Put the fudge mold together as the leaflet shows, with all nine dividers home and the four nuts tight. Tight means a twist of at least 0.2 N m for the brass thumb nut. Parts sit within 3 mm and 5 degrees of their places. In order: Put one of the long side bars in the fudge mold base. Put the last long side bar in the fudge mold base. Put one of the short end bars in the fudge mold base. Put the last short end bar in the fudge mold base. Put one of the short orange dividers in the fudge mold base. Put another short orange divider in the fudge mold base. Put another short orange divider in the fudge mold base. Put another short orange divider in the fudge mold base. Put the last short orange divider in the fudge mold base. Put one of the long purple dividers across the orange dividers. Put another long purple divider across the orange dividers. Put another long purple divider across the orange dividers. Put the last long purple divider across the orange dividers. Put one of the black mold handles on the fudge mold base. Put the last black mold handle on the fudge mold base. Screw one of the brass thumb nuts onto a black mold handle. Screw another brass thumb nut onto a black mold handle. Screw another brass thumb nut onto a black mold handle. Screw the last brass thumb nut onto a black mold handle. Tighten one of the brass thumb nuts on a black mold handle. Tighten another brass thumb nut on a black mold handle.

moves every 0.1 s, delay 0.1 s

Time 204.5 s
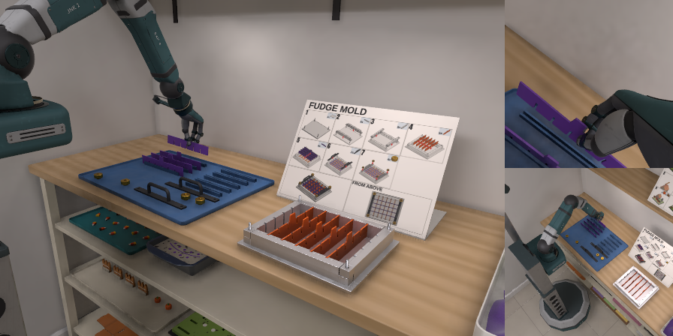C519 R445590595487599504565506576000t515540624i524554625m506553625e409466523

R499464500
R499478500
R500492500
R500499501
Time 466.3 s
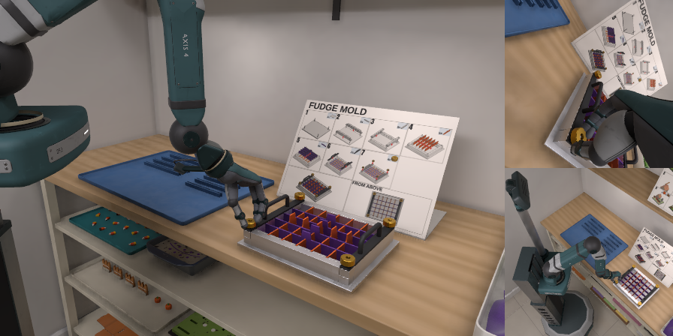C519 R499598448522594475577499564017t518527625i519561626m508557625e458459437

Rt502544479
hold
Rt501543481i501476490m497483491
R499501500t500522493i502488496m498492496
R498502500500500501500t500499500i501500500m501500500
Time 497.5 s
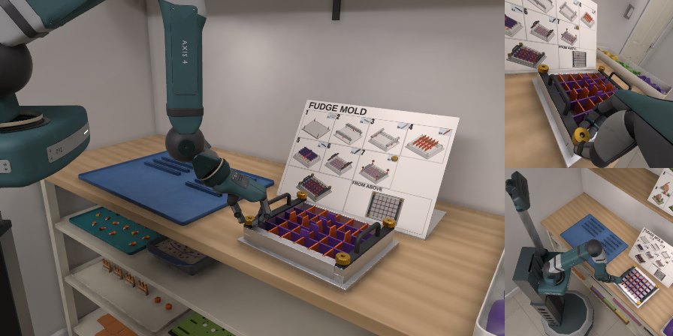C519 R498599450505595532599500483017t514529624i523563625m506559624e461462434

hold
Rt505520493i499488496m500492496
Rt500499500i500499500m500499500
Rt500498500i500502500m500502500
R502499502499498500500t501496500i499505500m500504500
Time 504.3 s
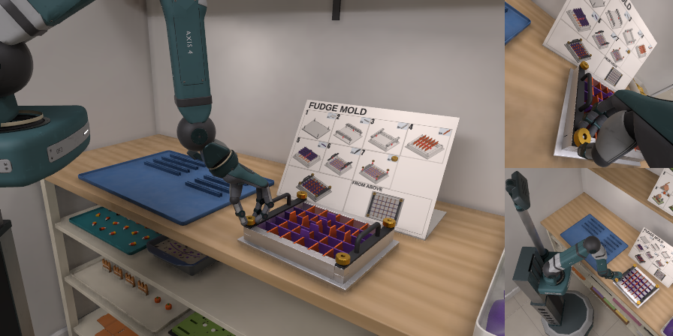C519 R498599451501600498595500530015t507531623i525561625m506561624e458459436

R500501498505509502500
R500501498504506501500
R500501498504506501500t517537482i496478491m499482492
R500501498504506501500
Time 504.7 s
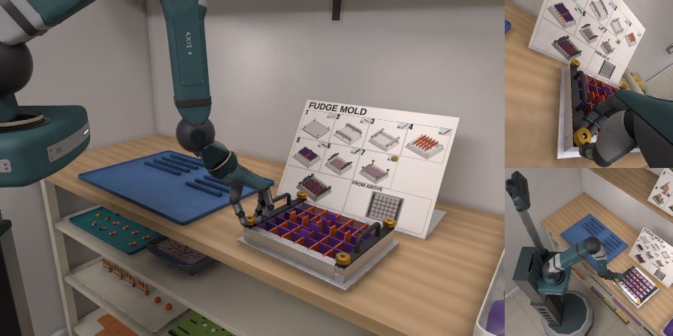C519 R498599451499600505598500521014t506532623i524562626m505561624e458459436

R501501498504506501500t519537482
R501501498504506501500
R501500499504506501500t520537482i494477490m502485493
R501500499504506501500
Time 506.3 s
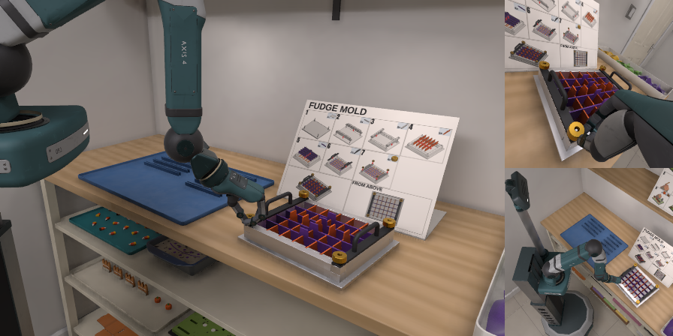C519 R498599450505595532599500483000t518550618i521556625m505545618e461462434

R501499502501501500500t502522487i498479491m500496498
R501499503m500496499
Rt498491507i502502501m502508508
Ri500503500
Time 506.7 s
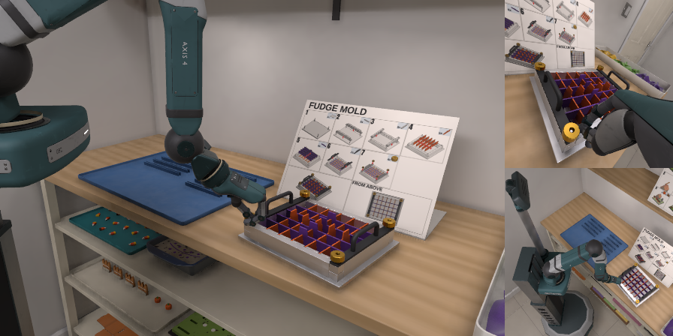C519 R498599450505594533598501482000t515556617i524555625m504543619e461462434

R499500501t500487508m502508507
Rt500499500i498490497m501503501
R500500499500500500500t501514490i496481493m499496495
Rt503525482i495476490m499491492
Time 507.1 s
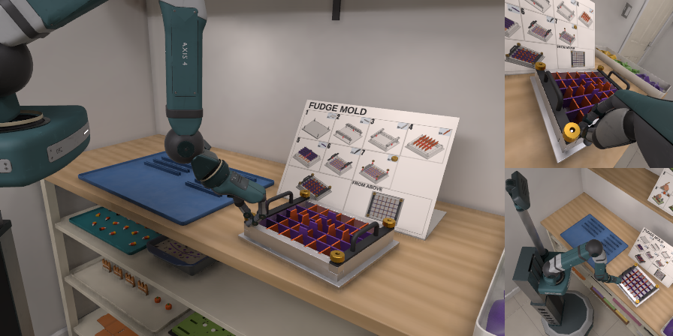C519 R498599450506594532598500482000t517553620i525558626m505545621e461462434

Rt503523483
Rt504521485i495477490m500493496
R500500500t504520486m500495498
hold
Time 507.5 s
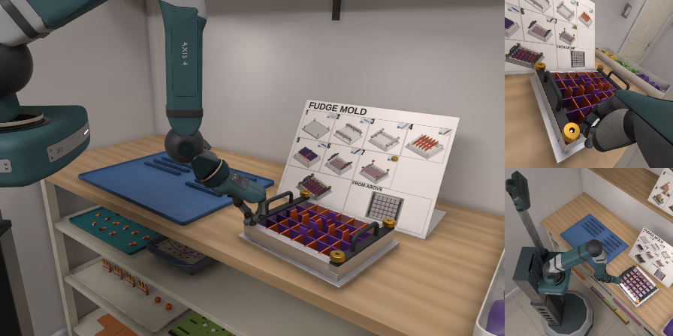C519 R498599450506594532598500482000t516556618i525555625m505541618e461462434

Rt504520487i494480491
hold
Ri494482491m500495497
R496499503t502511492i492483492
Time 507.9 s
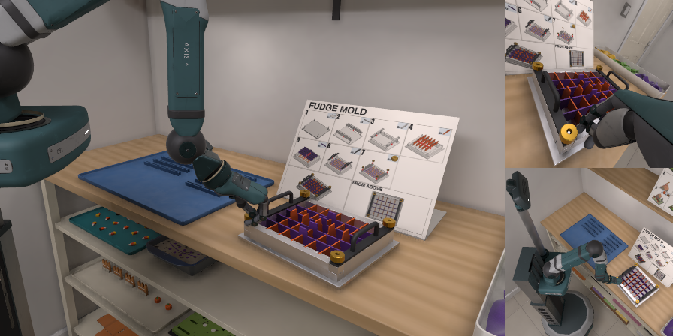C519 R499599449506594532598500482000t517567612i526551624m505540618e462463433

Rt502508494
Ri495483492
R497499504t502502498i495486493m500501500
R496499506t500483507i497499498m501514505
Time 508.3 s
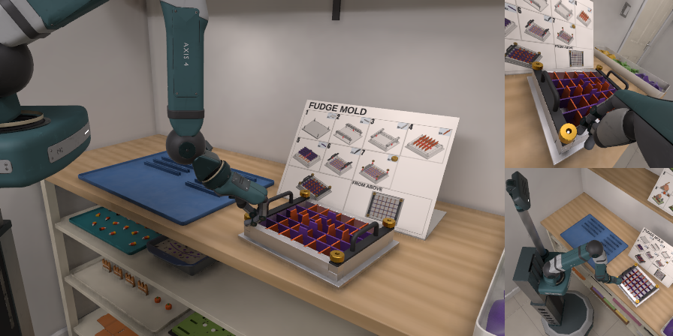C519 R499599449506594532598500482000t517567612i526551624m505539617e461462433

Rt499464512i498516502m501528508
R497499505t498458512i500517501m501525507
Ri500519501
Ri501517502
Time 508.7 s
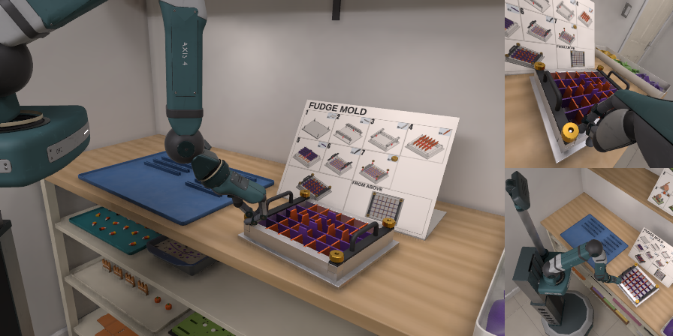C519 R498599451505594533598501482003t516543620i525564625m505557622e461462434

Rt499480504i499507500m501514503
Rt500493501
Ri499500500
hold
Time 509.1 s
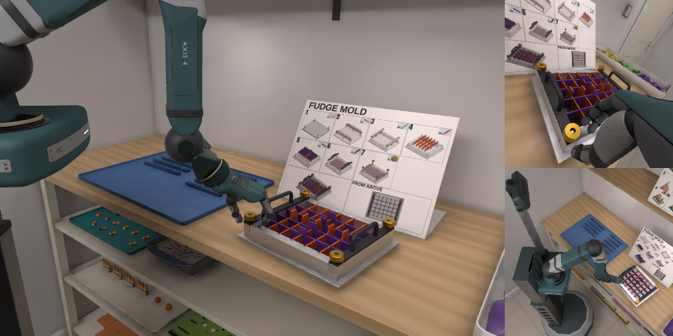C519 R498599451505594533598500482033t515523624i524571625m506571625e461462434

hold
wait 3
R499496500
R499491500
R499484500
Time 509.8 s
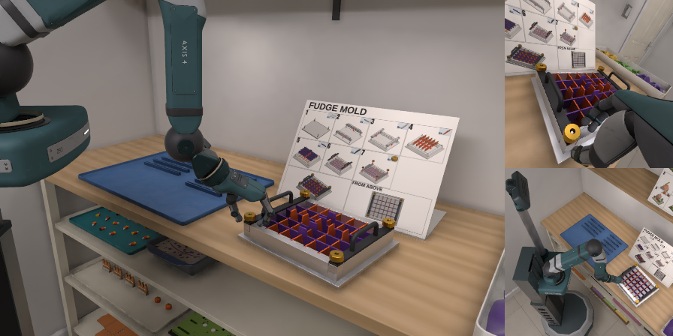C519 R498597451505594533598500482034t515523624i524571625m506571625e460461434

R500477500
R500480500500500500500
R500490500
hold
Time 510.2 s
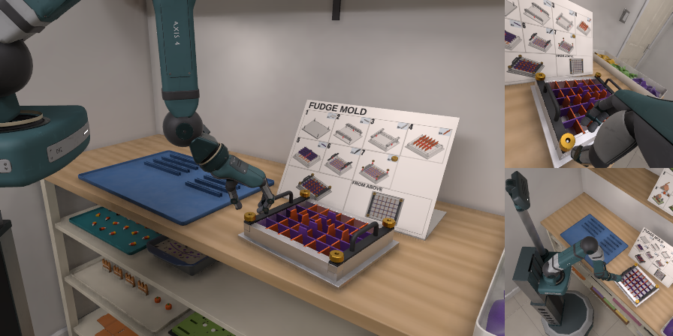C519 R498590451506594533598500482034t515523624i524571625m506571625e455454433

hold
hold
R500500500499499500500
R500501503494491498500
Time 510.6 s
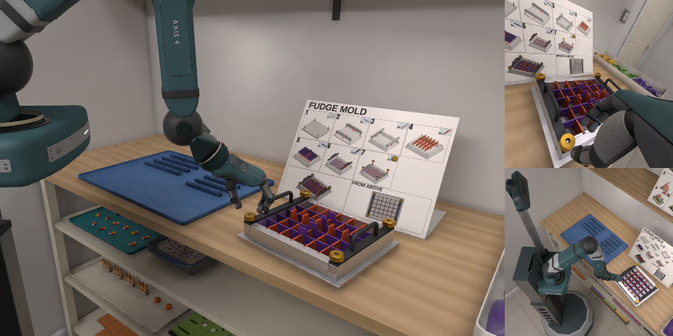C519 R498590451505595532599500483034t515523624i524571625m506571625e455454433

R501501505488483497500
R500502507484479496500
R500502507484478495500
R500503507484478495500
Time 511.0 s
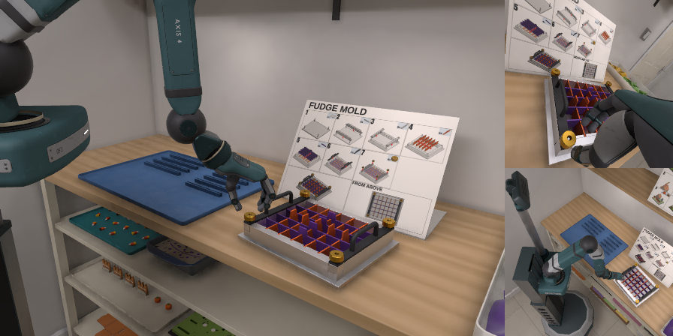C519 R498591452505599514599494511034t515523624i524571625m506571625e454454435

R500503507484478496500t500499500
R500503507484478496500
R499503507485478495500
R499503507485478495500
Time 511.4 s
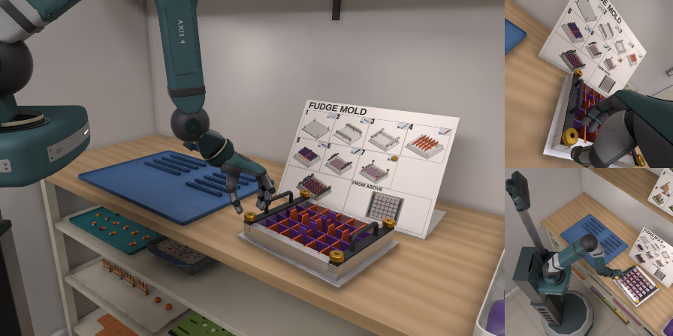C519 R498592454510599493590494543034t515522624i524571625m506571625e454455437

R498503507485478495500t500501500
R498506506486480495500
R498509505489484496500
R499512503494491498500t500506499i500497500m500498500
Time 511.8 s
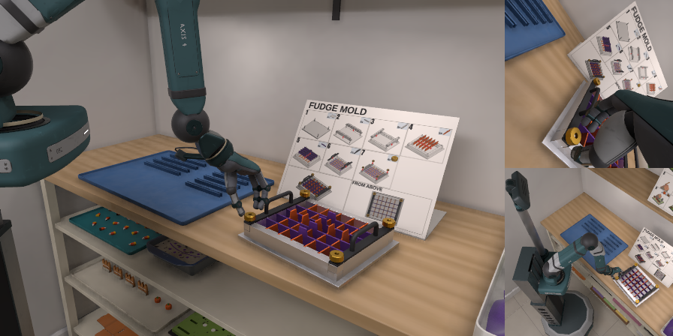C519 R498595456521595478574499568033t515523624i524571625m506571625e455457441

R500513502498497499500t500505500i500495500m500496500
R500509501m500496500
Rt500503500i500495500m500495500
R499501500500500500500t500498500i500495500m500495500
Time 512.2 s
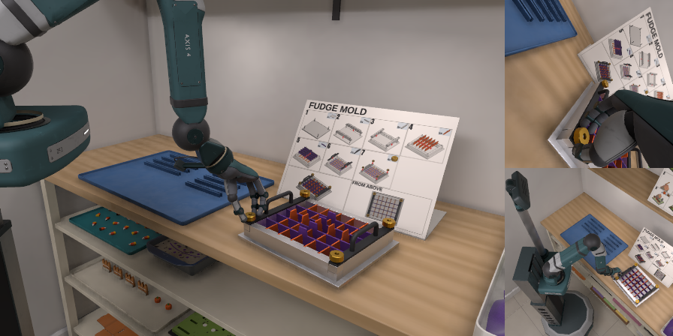C519 R498598457523595477572500570025t515527624i524566625m506567625e457460442

Ri500495500
Ri500499500m500495500
Rm500495500
R499500499t500501500i500498500m500499500
Rt502516496i499491498m500494497
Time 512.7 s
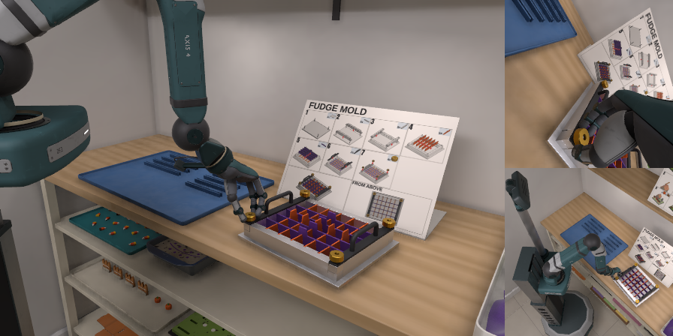C519 R498598457523594477572500570024t515525624i524564626m506562626e457460442

R499501499t503531489i498484494m499487493
Rt505539482i497479491m499481490
Rt504537483
Rt504537483i496479492
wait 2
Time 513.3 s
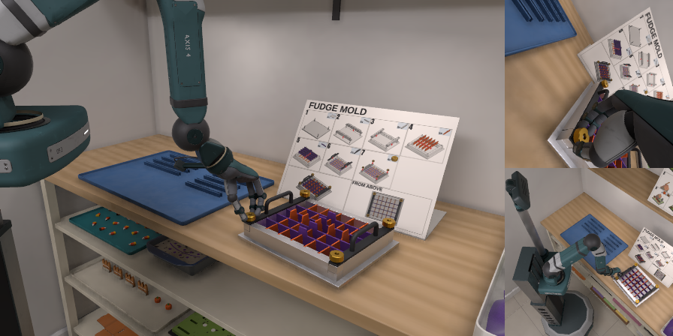C519 R498598457523595477572500570018t516529624i524562625m508562625e457460442

R500501499503506504500
R501501498507512507500
R501501497509515507500
R501501497510516507500
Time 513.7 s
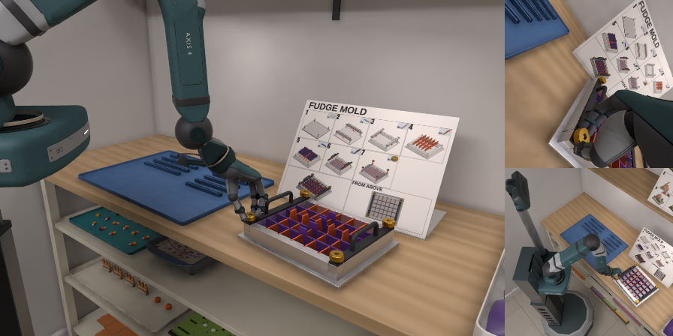C519 R498598457514597482580500559018t513529624i524562625m508562625e457459441

R501501497510516507500
R501501496510516506500t508537483m497480491
R501501496510516505500
R500501495510516505500t511537483i496481492
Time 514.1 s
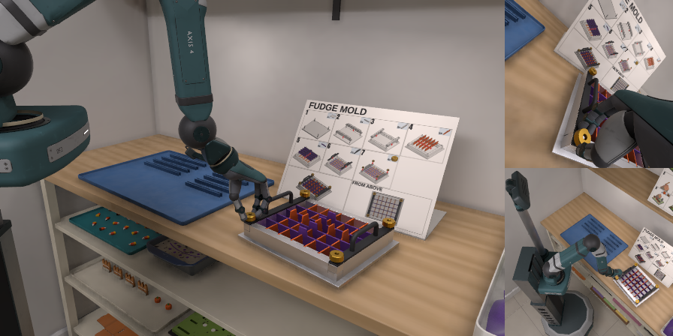C519 R498598457503600494592499540017t510529623i524560625m510563624e457459439

R500501496508513504500
R499502496505509502500t514537483m494479490
R499502496504506502500
R500500499500500500500
